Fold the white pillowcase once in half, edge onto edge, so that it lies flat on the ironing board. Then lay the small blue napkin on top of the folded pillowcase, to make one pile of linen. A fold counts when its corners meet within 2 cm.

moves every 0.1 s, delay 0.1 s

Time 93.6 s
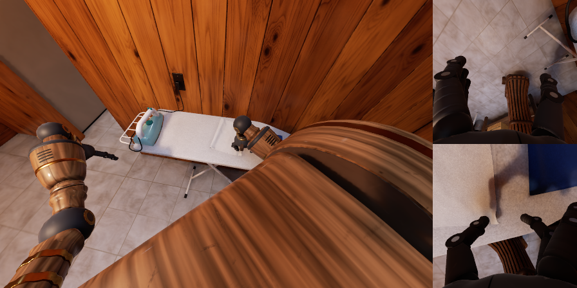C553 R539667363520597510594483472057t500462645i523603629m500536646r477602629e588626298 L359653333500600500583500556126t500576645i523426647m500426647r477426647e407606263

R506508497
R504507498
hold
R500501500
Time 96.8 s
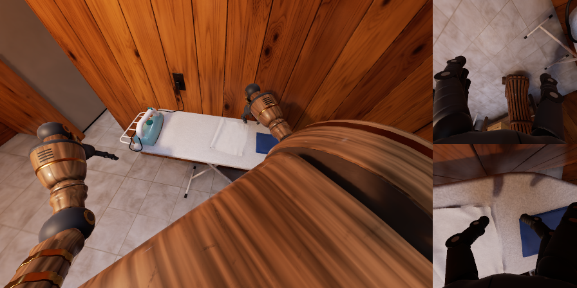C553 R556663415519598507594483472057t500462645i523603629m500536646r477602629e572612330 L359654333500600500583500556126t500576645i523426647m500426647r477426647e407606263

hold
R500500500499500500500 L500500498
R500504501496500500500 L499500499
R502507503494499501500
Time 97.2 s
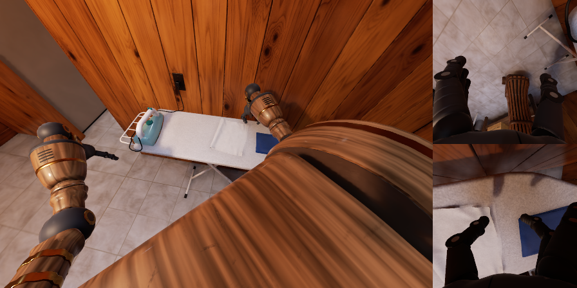C553 R556663415520598506594483472057t500462645i523603629m500536646r477602629e572612331 L359654333500600500583500556126t500576645i523426647m500426647r477426647e407606263

R504511504493499502500
R505513503493500502500
R505511501495500501500
R504508500
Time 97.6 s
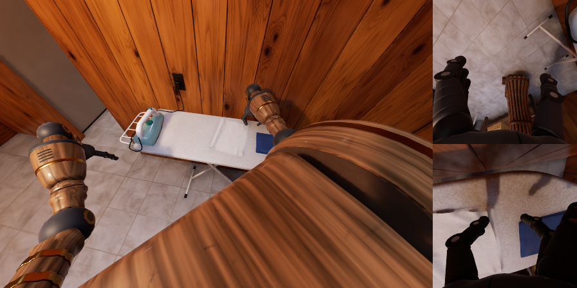C553 R558668416517598496595482474057t500462645i523603629m500536646r477602629e567610335 L359654333500600500583500556126t500576645i523426647m500426647r477426647e407606262

R503506500
R502504500
hold
hold
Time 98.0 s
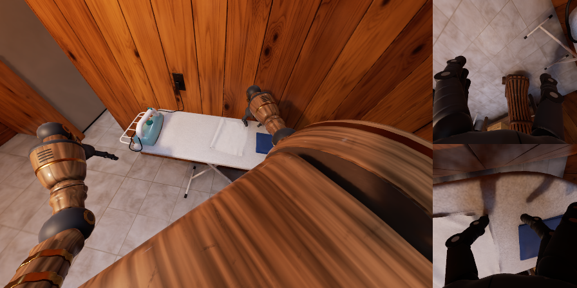C553 R559671417517598495595482475057t500462645i523603629m500536646r477602629e566609336 L359654333500600500583500556126t500576645i523426647m500426647r477426647e407606263

R502500501
R504500502
R504499502
R503499502
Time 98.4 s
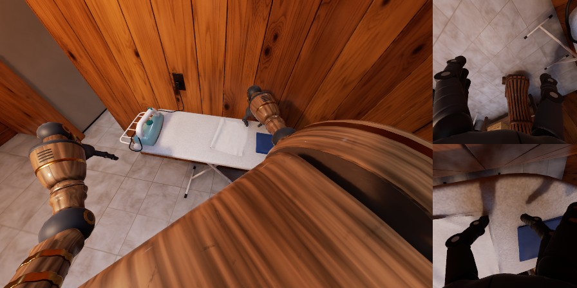C553 R560671417517598495595482475057t500462645i523603629m500536646r477602629e566609336 L359654333500600500583500556126t500576645i523426647m500426647r477426647e407606263

hold
hold
R501499500
hold
R500500500
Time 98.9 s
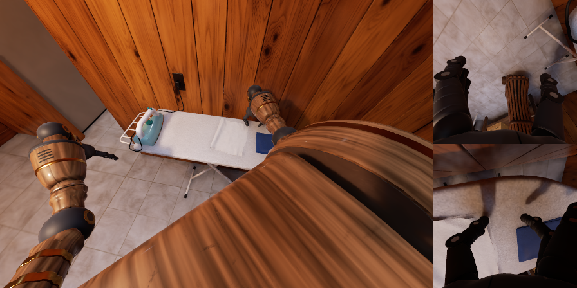C553 R561671418517598495595482475057t500462645i523603629m500536646r477602629e566608336 L359654333500600500583500556126t500576645i523426647m500426647r477426647e407606263

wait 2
R500501499
R501501499
R502500501
R503500503
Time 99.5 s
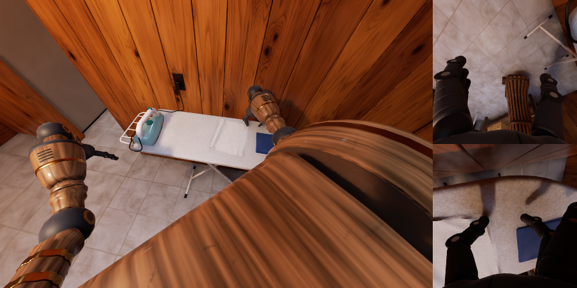C553 R561671418517598495595482475057t500462645i523603629m500536646r477602629e566608336 L359654333500600500583500556126t500576645i523426647m500426647r477426647e407606263

R504501504
R503501503
R502500501
hold
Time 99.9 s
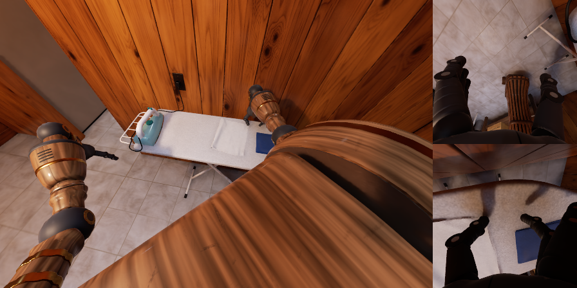C553 R562671419517598495595483475057t500461645i523603629m500536646r477602629e565607338 L359654333500600500583500556126t500576645i523426647m500426647r477426647e407606263

hold
Rt500500501
R500496500502500499500
R500489499507500498500
R496485491509500498500
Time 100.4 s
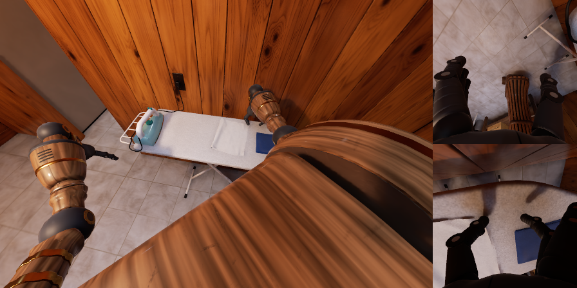C553 R562670419518598498595482474057t500461645i523603629m500536646r477602629e566608337 L359654333500600500583500556126t500576645i523426647m500426647r477426647e407606263

R490485477507500499500 L501499499
R485486465505500500500t500500499
R482489457502500501500
R481492453500500502500
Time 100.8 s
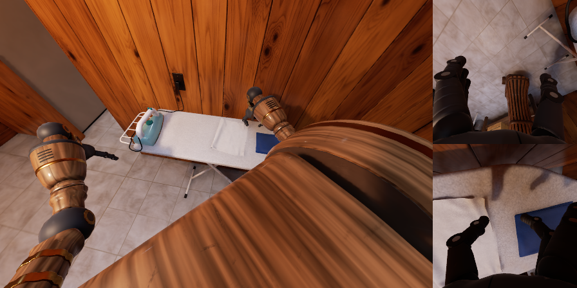C553 R557664409519598508595483473057t500461645i523603629m500536646r477602629e578613327 L359654333500600500583500556126t500576645i523426647m500426647r477426647e407606263

R480494453
R480496453499500502500
R480501453499500501500
R480506452499501499500
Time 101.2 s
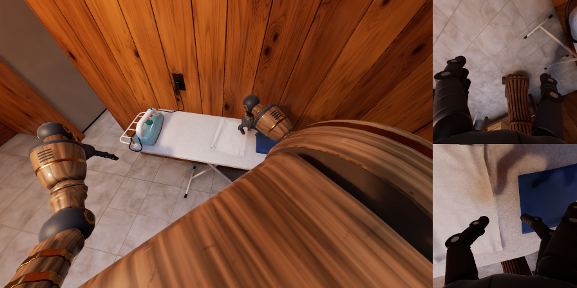C553 R548662388517598509595486473057t500461645i523603629m500536646r477602629e588616316 L359654333500600500583500556126t500576645i523426647m500426647r477426647e407606263

R480508453498501498500
R483510459
R488514472499500499500
R493515484
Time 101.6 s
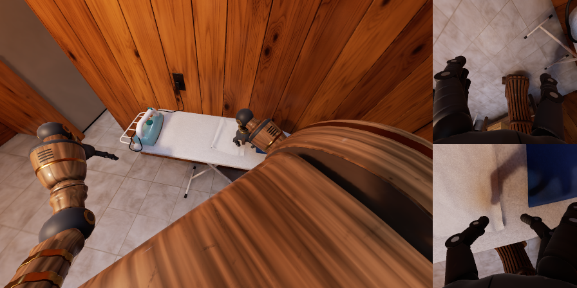C553 R540666369519598508595483472057t500461645i523603629m500536646r477602629e588623305 L359654333500600500583500556126t500576645i523426647m500426647r477426647e407606263

R497513492
R499509497
hold
hold
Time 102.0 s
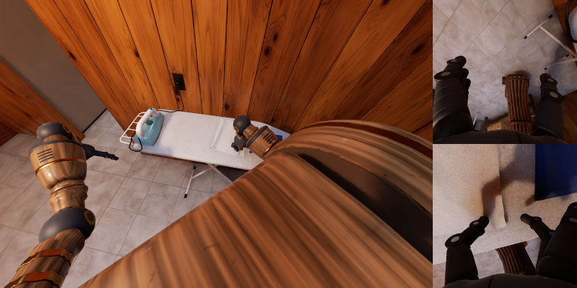C553 R539671366520598507595483472057t500461645i523603629m500536646r477602629e584627299 L359654333500600500583500556126t500576645i523426647m500426647r477426647e407606263

hold
R500501500
R500502500
R499501501
R497500501
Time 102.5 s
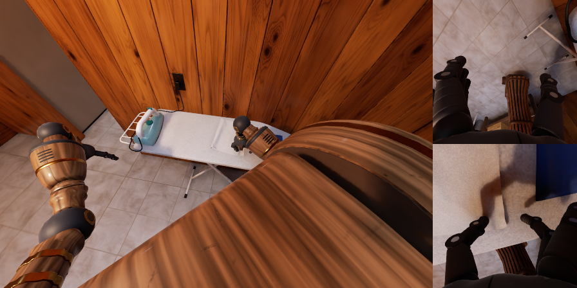C553 R539671366520598507595483472057t500461645i523603629m500536646r477602629e584628299 L359654333500600500583500556126t500576645i523426647m500426647r477426647e407606263

R495500502
R495500502
R497499501
hold
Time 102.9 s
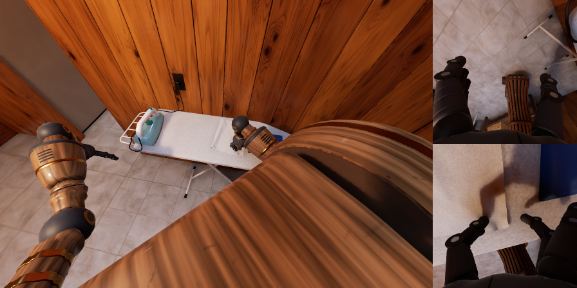C553 R537671367520598507595483472057t500462645i523603629m500536646r477602629e582629299 L359654333500600500583500556126t500576645i523426647m500426647r477426647e407606263

hold
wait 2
R499500500
hold
R498500501
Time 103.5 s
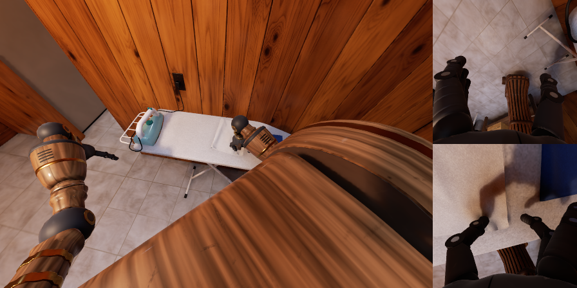C553 R537671367520598507595483472057t500462645i523603629m500536646r477602629e581629299 L359654333500600500583500556126t500576645i523426647m500426647r477426647e407606263

R498500501
R497500501
R497500501
hold
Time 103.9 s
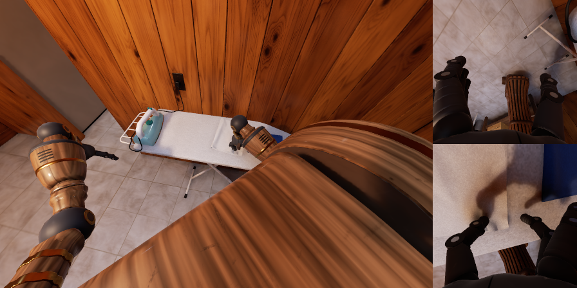C553 R536671368520598507595483472057t500462644i523603629m500536646r477602629e579630299 L359654333500600500583500556126t500576645i523426647m500426647r477426647e407606263

Rt500499501
hold
hold
R500493499504500498500t500505500m500495500
R500486499508499497500
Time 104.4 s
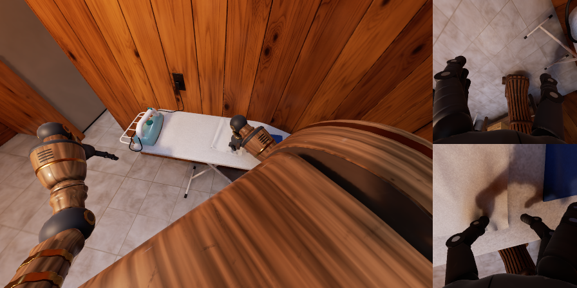C553 R535671368520598508595483472057t500462645i523603629m500536646r477602629e579630300 L359654333500600500583500556126t500576645i523426647m500426647r477426647e407606263

R505485499505495499500
R511487500500491500500t500501500m500499500
R516490502496487501500t500507499i500499501m500489498r500498502
R518493503492485502500t500502500i500500499m500498500r500501500
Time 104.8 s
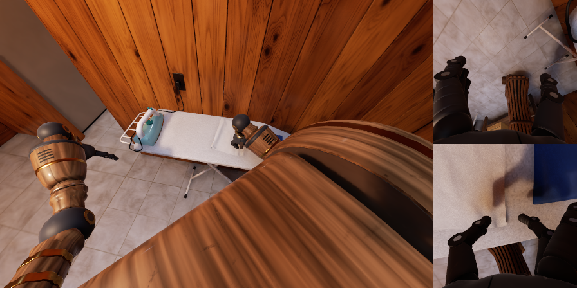C553 R538665368520597515597483481048t500466645i523603629m500532646r477602629e584628300 L359654333500600500583500556126t500576645i523426647m500426647r477426647e407606263

R519494504491484502500t500508498i500499501m500489498r500498502
R519494503491484502500t500500501i500501499m500503501r500501499
R518493502491484501500t500499500i500503497
R518492502491484501500i500502498r500501499
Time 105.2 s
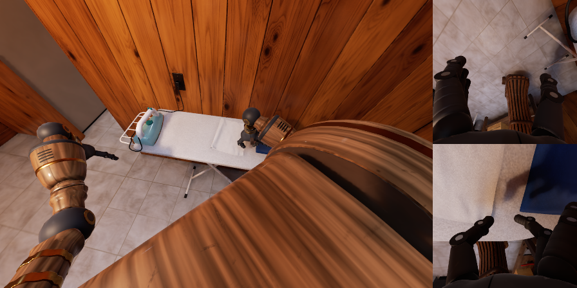C553 R546662369515599506598484507037t500470644i523601631m500526646r477602630e599615306 L359654333500600500583500556126t500576645i523426647m500426647r477426647e407606262

R519493503493484500500i500502498
R520492503495483499500
R520491503495482498500i500503497
R519491502495483498500
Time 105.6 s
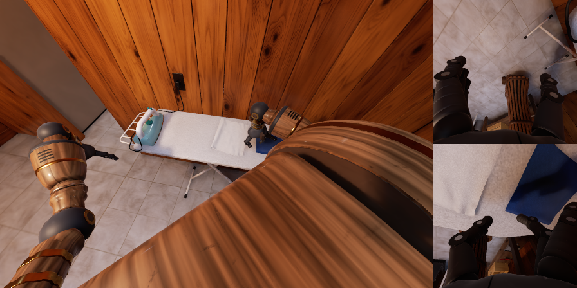C553 R555659370516599500593485533043t500468645i523601631m500529646r477603629e608601311 L359654333500600500583500556126t500576645i523426647m500426647r477426647e407606262

R516492502496485499500
R514494501497487499500
R511495501498491499500
R507496501498494499500
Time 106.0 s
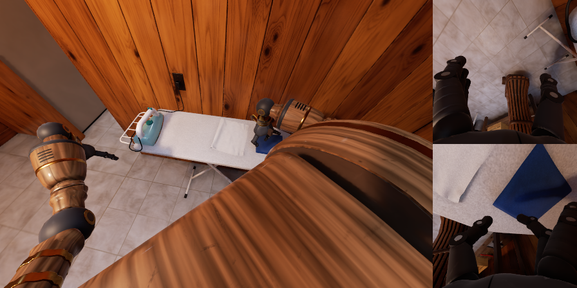C553 R562656371518598498583486554043t500468645i523601631m500529646r477603629e614589315 L359654333500600500583500556126t500576645i523426647m500426647r477426647e407606263

hold
R501499500500499500500
hold
R500500499
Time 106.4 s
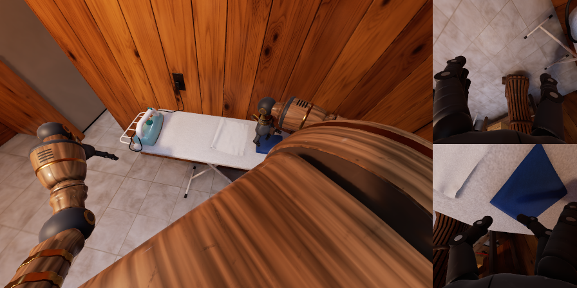C553 R563655371519598498581486557043t500468645i523601631m500529646r477603629e615585316 L359654333500600500583500556126t500576645i523426647m500426647r477426647e407606263

hold
hold
R500508501498500503500
R499518501496501506500
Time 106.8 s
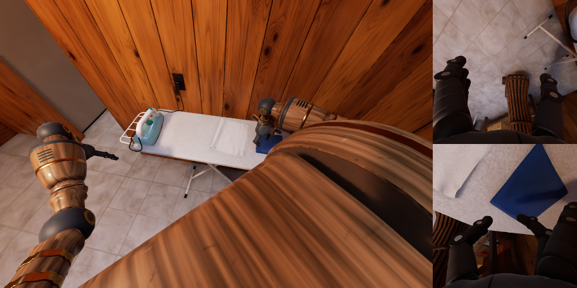C553 R563656371518598498581487557043t500468645i523601631m500529646r477603629e615585316 L359654333500600500583500556126t500576645i523426647m500426647r477426647e407606263

R499527501497501509500
R499531500499501510500
R500526499502501508500
R500518499505500506500
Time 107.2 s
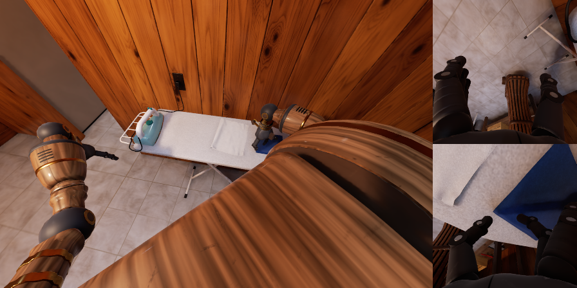C553 R562668371505600494583499556043t500468645i523601631m500529646r477603629e614590312 L359654333500600500583500556126t500576645i523426647m500426647r477426647e407606262

R500512499505500504500
R500508499503500502500
R501504500502500501500
hold
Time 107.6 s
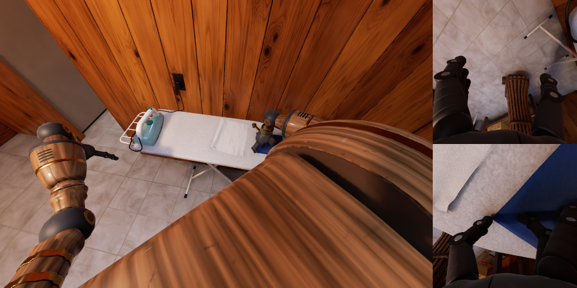C553 R562673371500600500583500557043t500468645i523601631m500529646r477603629e616589310 L359654333500600500583500556126t500576645i523426647m500426647r477426647e407606263

hold
Rm500501501
Rm500502501
hold
Rt500504500i500502498m500497500
R501500500m500496500
R502500501t500504500m500496500
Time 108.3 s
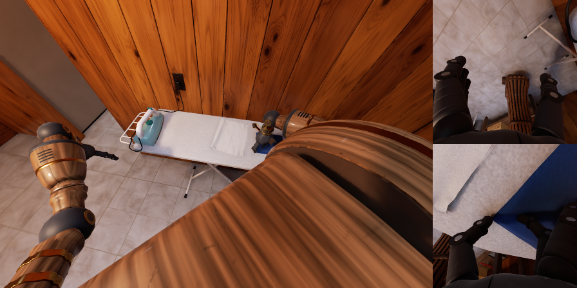C553 R562673371500600500583500556041t500469645i523600631m500528646r477603629e617588311 L359654333500600500583500556126t500576645i523426647m500426647r477426647e407606263

R503501502t500504500m500496500
R503500502t500504500m500496500
R503500502t500504500m500496500
R503501502t500504500
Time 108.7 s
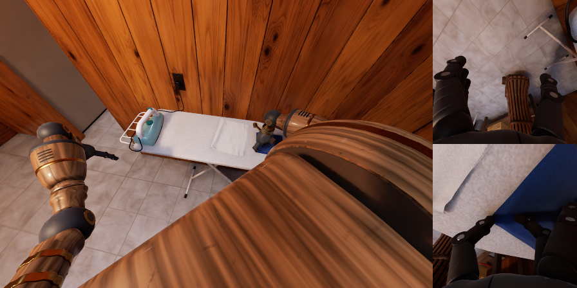C553 R563673372500600500583500556032t500474645i523600632m500523646r477603629e617587311 L359654333500600500583500556126t500576645i523426647m500426647r477426647e407606263

R503501502t500504501m500496501
R503501502t500504500
R503502502t500505500m500497501
R503502502t500506500m500496501
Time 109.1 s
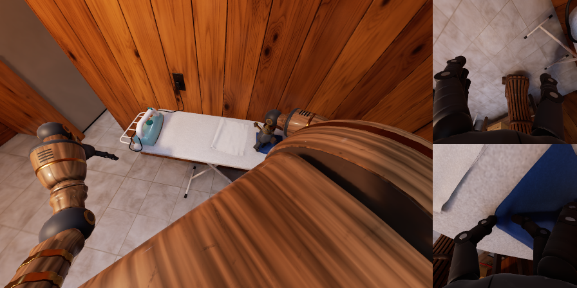C553 R565673373500600500583500556024t500477645i523600632m500518646r477603629e617587311 L359654333500600500583500556126t500576645i523426647m500426647r477426647e407606263

R504502502m500496501
R504502502t500505500m500496501
R503502502t500506500m500496501
R503502502m500496500
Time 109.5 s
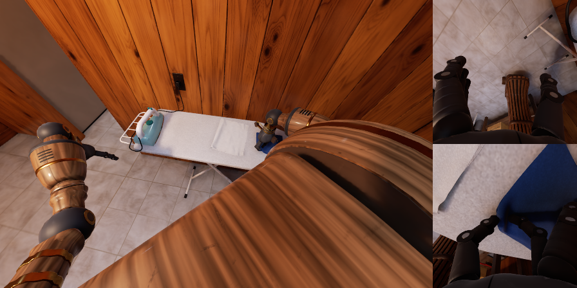C553 R566673374500600500582500557014t500481645i523600632m500513646r477603629e618586312 L359654333500600500583500556126t500576645i523426647m500426647r477426647e407606263

Rt500506499m500495500
Rt500506499m500495500
hold
R501502500t500505500m500495500
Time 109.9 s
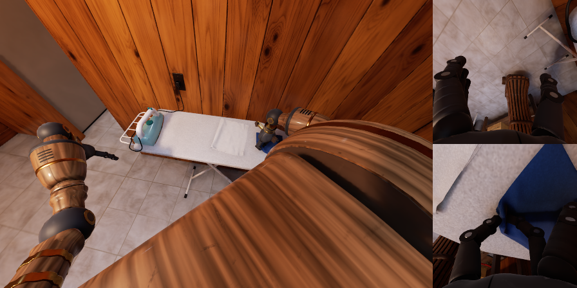C553 R566673374500600500582500557004t500486645i523600632m500509646r477603629e618585312 L359654333500600500583500556126t500576645i523426647m500426647r477426647e407606263

Rt500505500
Rt500505500m500501500
Rt500506500m500501500
Rt500502499m500498499
Rt500510495i500501499m500483493r500497503
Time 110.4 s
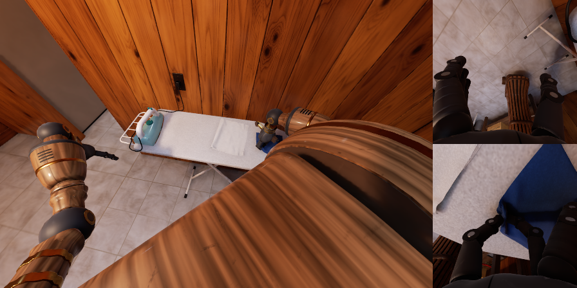C553 R566673374500600500582500557001t500490646i523600632m500509647r477603629e618585312 L359654333500600500583500556126t500576645i523426647m500426647r477426647e407606263

R502498501499500499500t500519489i500498501m500469483r500494505
R504490504496500497500t500525485i500495504m500462475r500494505
R507480507492500495500i500494505r500494505
R510470509489500493500i500496503r500494505
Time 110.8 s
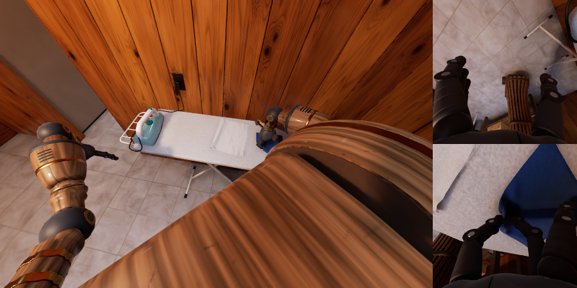C553 R567670375503600496583500556000t500490645i523594636m500507646r477597633e617585313 L359654333500600500583500556126t500576645i523426647m500426647r477426647e407606263

R511464510488499492500i500497502r500493505
R514461511489496495500i500497502r500493505
R516461512491493499500r500494504
R518461513493490502500i500497502r500494504
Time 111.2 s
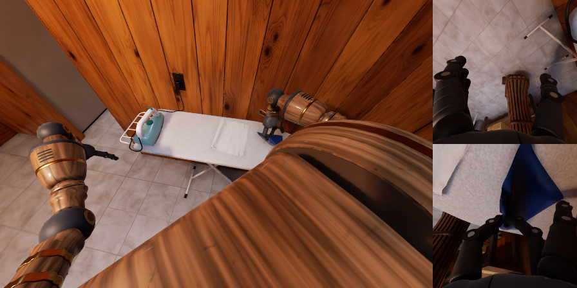C553 R573654379511597480580503560000t500490645i523590639m500507646r477590639e612588318 L359654333500600500583500556126t500576645i523426647m500426647r477426647e407606262

R517461513495488505500
R509461514497487507500
R496464515500489508500 L500499499
R481468516504491509500 L499500500
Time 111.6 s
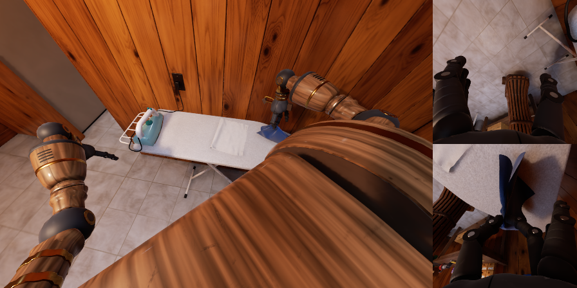C553 R578637386507597476568513572000t500490645i523588641m500507646r477585642e612578323 L359653333500600500583500556126t500576645i523426647m500426647r477426647e407606263

R473472516507493509500
R473477514507495508500
R478481510506496507500 L500499499
R484487507504497506500
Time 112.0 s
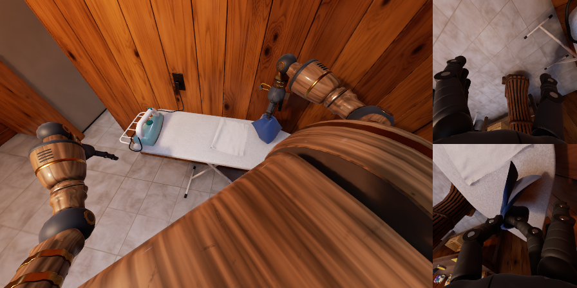C553 R567626392497599485558514580000t500490645i523588641m500507646r477585642e611577326 L359654333500600500583500556126t500576645i523426647m500426647r477426647e407606262

R491491504503498504500 L501500500
R496496502
hold
hold
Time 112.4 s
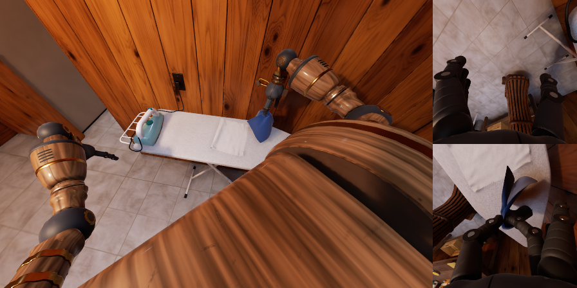C553 R563623394492599488556514582000t500490645i523588641m500507646r477585642e610577327 L359654333500600500583500556126t500576645i523426647m500426647r477426647e407606263

L500499500
hold
hold
hold
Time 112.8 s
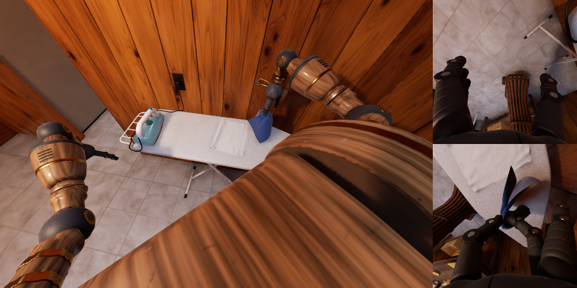C553 R564623394492599488556514582000t500490645i523588641m500507646r477585642e610577327 L359654333500600500583500556126t500576645i523426647m500426647r477426647e407606263

hold
hold
hold
hold
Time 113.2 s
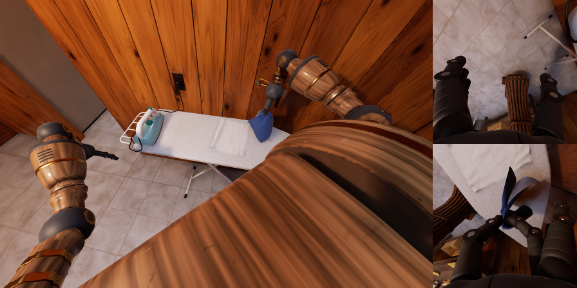C553 R564623394492599488556514582000t500490645i523588641m500507646r477585642e610577327 L359654333500600500583500556126t500576645i523426647m500426647r477426647e407606263

hold
hold
hold
hold
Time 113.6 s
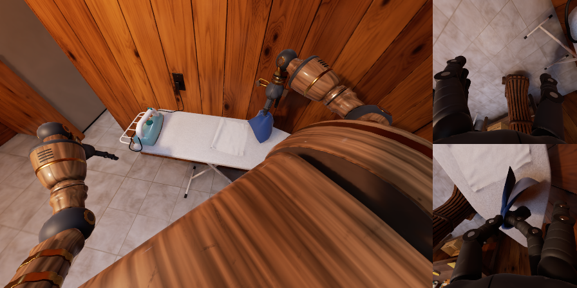C553 R564623394492599488556514582000t500490645i523588641m500507646r477585642e610577327 L359654333500600500583500556126t500576645i523426647m500426647r477426647e407606263

hold
hold
hold
hold
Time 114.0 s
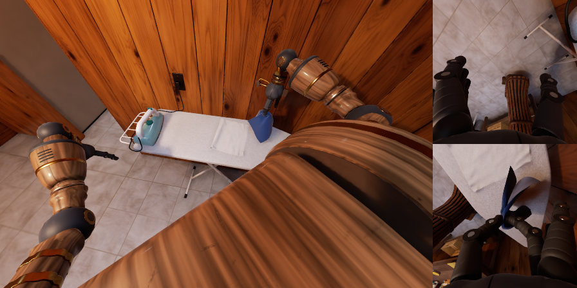C553 R564623394492599488556514582000t500490645i523588641m500507646r477585642e610577327 L359654333500600500583500556126t500576645i523426647m500426647r477426647e407606263

hold
hold
hold
L500499499
